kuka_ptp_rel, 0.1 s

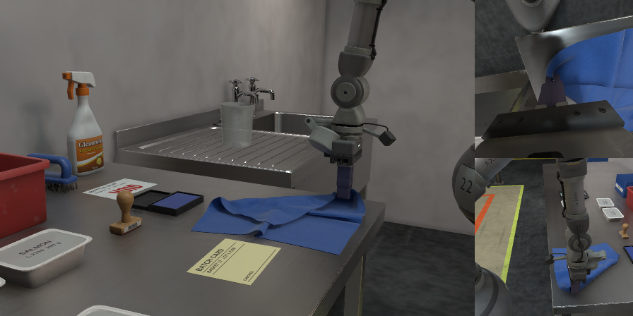R joints 30 47 -2 126 13 8 -1, 343 -196 26, 0 0 -100, 69 72 0, 2. Torso joints 270. Camera 904 722 340, -31 -92 -22, -95 32 1

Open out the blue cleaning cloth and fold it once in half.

PTP_REL {A1 0.10, A2 0.10, A3 0.02, A4 -0.07, A5 -0.02, A6 -0.03, A7 -0.06}
GRIP(0.0)
